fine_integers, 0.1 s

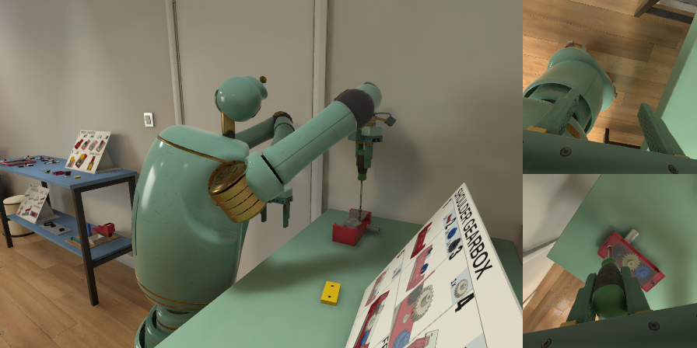R 592 -33 218, 1 0 -100, 4 -100 0, 29. L 308 36 30, -1 1 -100, 63 -78 -1, 75. Base. Camera 12 -831 399, 27 94 -22, 96 -28 -2
59180,-3326,21780,31369,552,223,2913,30783,3592,2968,-29520,-10377,31,7514,0,0,0

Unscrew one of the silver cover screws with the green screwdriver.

59253,-3321,21415,31361,650,82,2011,30824,3589,2954,-29517,-10377,38,7514,3,2,0
